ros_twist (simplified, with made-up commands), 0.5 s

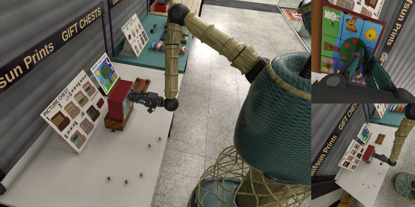R 720 -297 202, 97 -22 0, 0 0 100, 9. Base. Camera 621 647 987, -3 -75 -66, -100 0 5

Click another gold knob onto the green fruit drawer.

twist: {linear: {x: -0.001, y: 0.001, z: 0.001}, angular: {x: 0.00, y: 0.00, z: 0.00}}
gripper: {position: 0.026}
cmd_vel: {linear: {x: 0.000, y: 0.000}, angular: {z: 0.000}}
